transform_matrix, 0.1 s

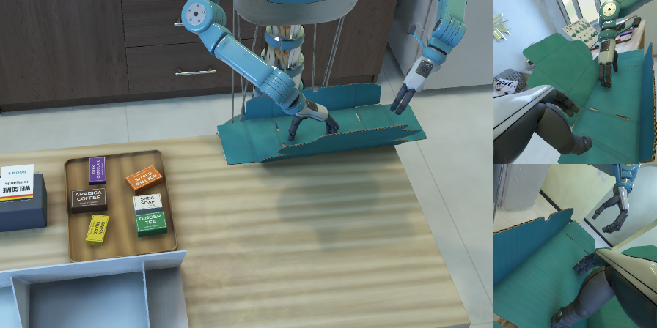R 482 -36 816, 1 2 -100, 4 100 2, 88, tips 15 -6 124, 21 98 125, 5 97 125. L 463 203 894, -11 -24 -97, -83 56 -5, 52, tips 15 -13 124, 21 -80 125, 5 -80 125. Base. Camera 1846 -529 2222, -67 16 -73, 18 98 5
right matrix: -0.999 0.037 0.008 0.482 0.037 0.999 0.020 -0.036 -0.008 0.021 -1.000 0.816; gripper: 0.088; thumb: 0.015 -0.006 0.124; index: 0.021 0.098 0.125; middle: 0.005 0.097 0.125
left matrix: -0.551 -0.827 -0.107 0.463 -0.794 0.560 -0.237 0.203 0.256 -0.046 -0.965 0.894; gripper: 0.052; thumb: 0.015 -0.013 0.124; index: 0.021 -0.080 0.125; middle: 0.005 -0.080 0.125
base: 0.000 0.000 0.000

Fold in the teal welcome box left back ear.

right matrix: -0.999 0.041 -0.002 0.481 0.041 0.999 0.000 -0.039 0.002 0.000 -1.000 0.803; thumb: 0.015 -0.004 0.125; middle: 0.002 0.103 0.126
left matrix: -0.557 -0.815 -0.161 0.495 -0.758 0.578 -0.303 0.232 0.340 -0.047 -0.939 0.872
